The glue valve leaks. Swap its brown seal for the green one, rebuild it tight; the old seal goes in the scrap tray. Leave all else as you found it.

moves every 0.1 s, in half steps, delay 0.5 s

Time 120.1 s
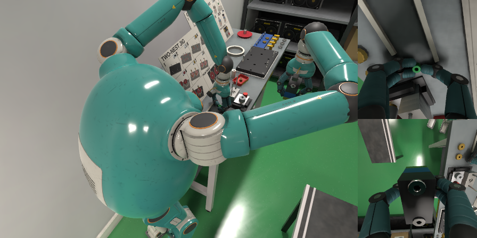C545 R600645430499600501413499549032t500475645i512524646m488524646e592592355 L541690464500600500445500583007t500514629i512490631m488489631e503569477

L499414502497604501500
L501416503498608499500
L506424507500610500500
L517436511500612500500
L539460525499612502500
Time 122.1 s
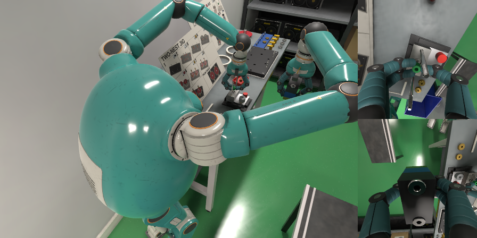C545 R600645430499600501413499549032t500475645i512524646m488524646e592592355 L558676476500600500597500474007t500514629i512490631m488489631e494585495

L500504500
L500510500
L498512499
L498510499
L500508500
L500506500
hold
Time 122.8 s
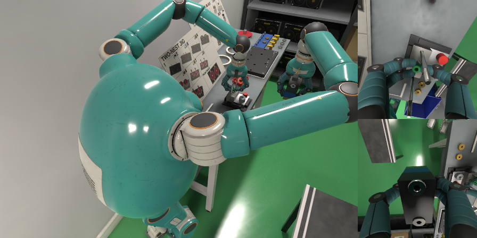C545 R600645430499600501413499549032t500475645i512524646m488524646e592592355 L558676476500600500597500474007t500514629i512490631m488489631e494585495

hold
Lm500501500
hold
Lt500501500i500499500m500499500
Lt500503500i500498500m500498500
Lt500504500i500496500m500496500
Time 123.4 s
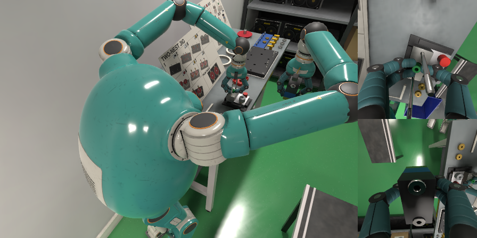C545 R600645430499600501413499549032t500475645i512524646m488524646e592592355 L558678476500600500597500474007t500514629i512490630m488489630e494587495

Lt500505500i500495500m500494500
Lt500507502i500491501m500491501
Lt500507502i500491501m500491501
Lt500506501i500492501m500492501
Lt500505501i500494501
L500500500t500504501
L500488500
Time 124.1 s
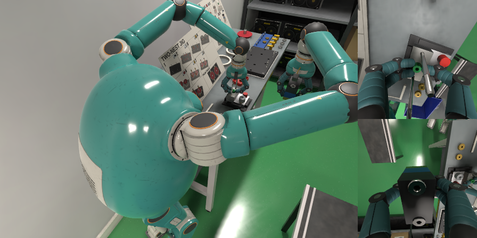C545 R600645430499600501413499549032t500475645i512524646m488524646e592592355 L558678476500600500597500474014t500517629i512486630m488486630e495587495

L497478501t500497500i500499500
L481478505t500495499i500502499m500501499
L466488508m500502499
L475500507t500500499i500501500m500501500
L492510503t500501500
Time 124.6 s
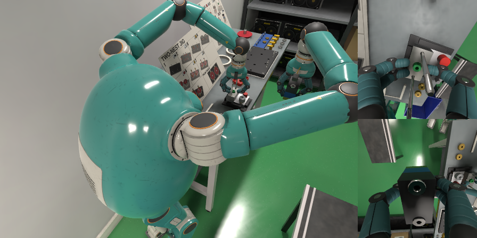C545 R600645430499600501413499549032t500475645i512524646m488524646e592592355 L558678476500600500597500474029t500524629i512478631m488477631e494586495

Rt500525491i500478492 L500512500t500501500
L501510498
L500506500m500501500
hold
Lt500500501i500501500
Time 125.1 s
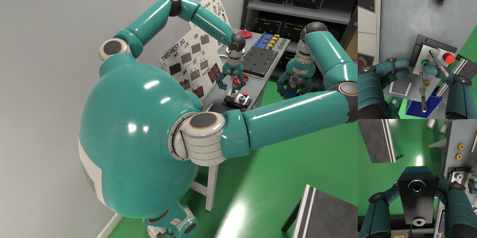C545 R600645430499600501413499549032t500475645i512524646m488524646e592592354 L554675477500600500597500474024t500520629i512478630m488478630e490583498

hold
L498498499
L498476499t500500501
R497496501 L498446499
R490494509 L500418500e483454495
R481496520 L499404502i500502500m500502500e480448491
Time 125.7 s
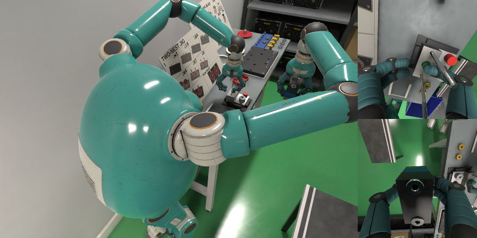C545 R600645430499600501413499549032t500474646i512523646m488523646e592592355 L554677477501600500597499474024t500520628i512479630m488479630e491584498

R467496536 L497400507499502502500i500501500m500501500
R456496549 L497406518499504502500
R445498557 L494428545500508500500t500501500
R441496562 L492444570500512500500t500499500i500501500m500501500
R440494566e478494562 L489452587500514500500
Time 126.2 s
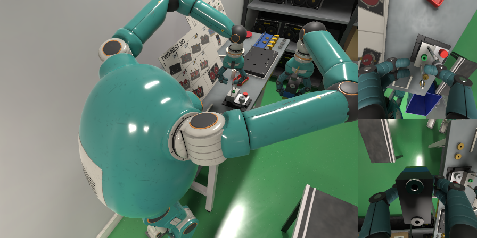C545 R599645432499600501413499549032t500474646i512523646m488523646e592592355 L554663477500600500597500474024t500520629i512479630m488479630e488579498

R440496564e473492563 L489458593500514500500t500499500
R440496564e471496564 L490460596500516500500
R440496564e466496564 L491458594500516500500t500501500
R440496564e462498564 L489462593500516500500
R440494564e456498564 L490460591500514500500
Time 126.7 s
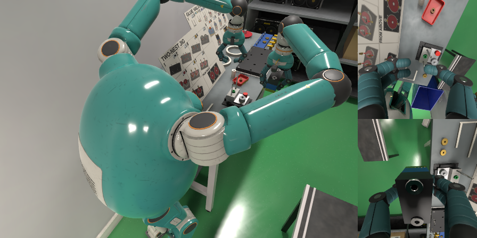C545 R584645448499600501413499549032t500474646i512523646m488523646e588592372 L552641491500600500594500466022t500520629i512481630m488480630e479571500

R441496562e452498562 L491466579500512500500
R445498557e452500558 L492474560500510500500
R458504543e462504543 L495488533502506501500
R472512530e475508528
R487524514e489514515
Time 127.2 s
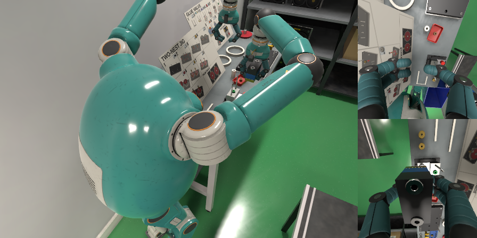C545 R569645463500600501413499549032t500474646i512523646m488523646e580591386 L550631515500600499589500454022t500520629i512481630m488481630e476572502

R496532505e500518504
R500532500e504516500
R500528500e503514499
R500514500e500508500
R498502499t500527489
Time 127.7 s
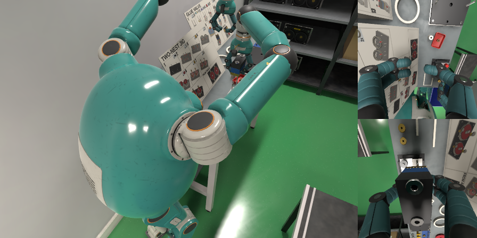C545 R557648476500600501413499549032t500474646i512523646m488523646e569594401 L548626526500600500586500449023t500521629i512481630m488481630e478574502

hold
hold
hold
R500496500498502499500
R498496499494502498500
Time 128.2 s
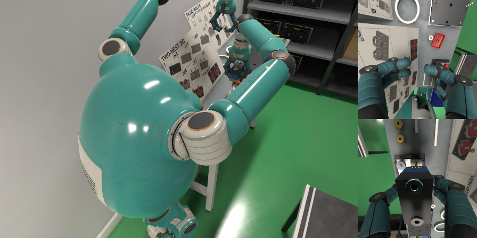C545 R557655476500600501413499549032t500474646i512523646m488523646e569597401 L548626526500600500586500449023t500521629i512481630m488481630e478573502

hold
hold
hold
R500498500
R500502500
R500504500
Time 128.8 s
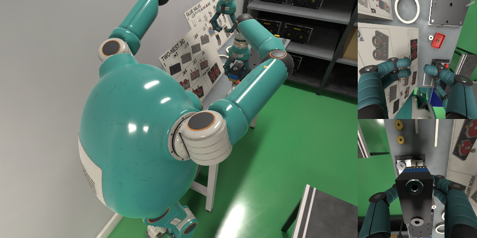C545 R557655476501600499413501550032t500474646i512523646m488523646e568597402 L548626526500600500586500449023t500521629i512481630m488481630e478573502

R500506500
R500506500
R501504498
hold
R500498500
hold
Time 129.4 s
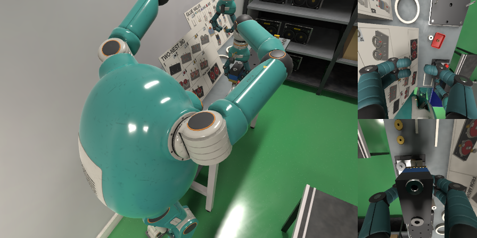C545 R557656476501600499413501550032t500474646i512523646m488523646e568598402 L548626526500600500586500449023t500521629i512481630m488481630e478573502

hold
R498500499
R498504499
R498506499501500492500
R496504498504500486500
R494502498505500489500
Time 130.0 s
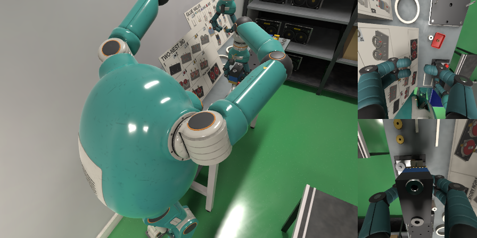C545 R557657476501600499413501550032t500474646i512523646m488523646e568598402 L548626526500600500586500449023t500521629i512481630m488481630e478573502

R496500498502500494500
R498500499
R498500499
R498500499
hold
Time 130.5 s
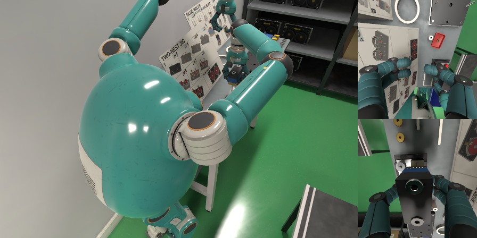C545 R557660476508600501414506550032t500474646i512523646m488523646e569598401 L548626526500600500586500449023t500521629i512481630m488481630e478573502

R498498499
R498500499
hold
hold
hold
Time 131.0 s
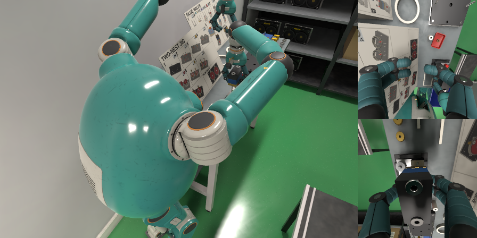C545 R557660476509600501414507550032t500474646i512523646m488523646e569599401 L548626526500600500586500449023t500521629i512481630m488481630e478573502

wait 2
R499496502497500501500
hold
R499496502497500503500
R500498500494500504500
hold
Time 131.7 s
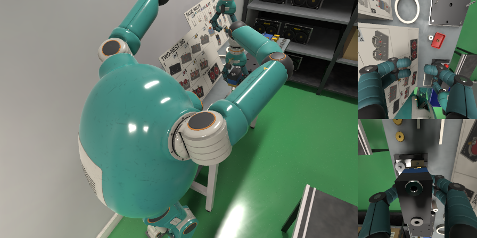C545 R556661476508600501414507550032t500474646i512523646m488523646e569599401 L548626526500600500586500449023t500521629i512481630m488481630e478573502

R500498500498500504500
R500500500500500504500
hold
hold
hold
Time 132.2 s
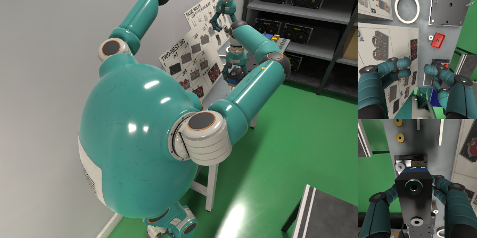C545 R557661476506600497413507550032t500474646i512523646m488523646e567600403 L548626526500600500586500449023t500521629i512481630m488481630e478573502

Ri500480493m500479492
hold
R498498499503500497500
R496500498506500496500
R496504498503500499500e506496496
R498506499499500502500
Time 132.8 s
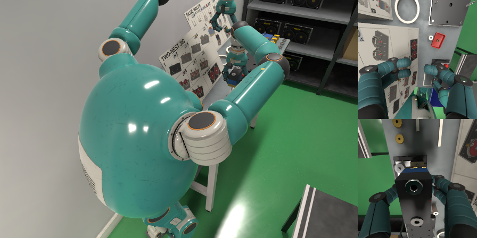C545 R557662476504600497413505550032t500474646i512523646m488523646e567601403 L548626526500600500586500449023t500521629i512481630m488481630e478573502

R499508502498500506500
R500506500498500506500
R498506499498500504500
R498508499
L500500500
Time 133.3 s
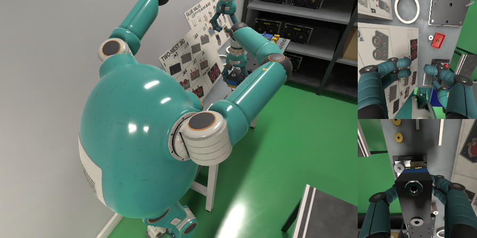C545 R556663476505600499413505550032t500474646i512523646m488523646e568600402 L548626525500600500586500449023t500521629i512481630m488481630e478573502

hold
hold
R498502499501500498500
R498506499503500497500
R498508499502500496500
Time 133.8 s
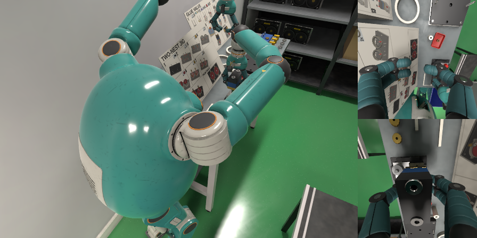C545 R556666476502600498413503550032t500474646i512523646m488523646e568602403 L548626526500600500586500449023t500521629i512481630m488481630e478573502

R498508499502500496500
R497508501
R500506500t500529487m500480493
R500504500499500502500
R500504500498500504500i500480493
R499506502498500504500
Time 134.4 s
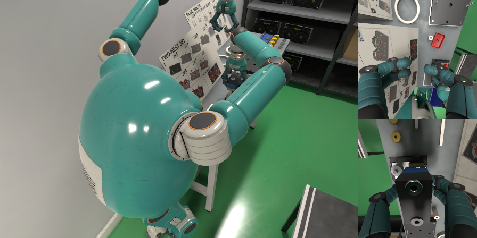C545 R556668476504600499413504550032t500474646i512523646m488523646e568603402 L548626526500600500586500449023t500521629i512481630m488481630e478574502

R499506502
R500502500499500502500
R500498500
hold
hold
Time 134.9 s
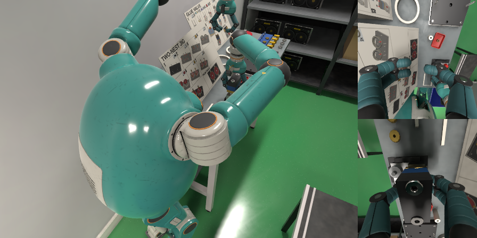C545 R556670476503600499413503550030t500476645i512523646m488523646e568605402 L548626526500600500586500449023t500521629i512481630m488481630e478574502

R500504500502500501500
R500510500
R500510500
R500508500
R500506500
R500504500
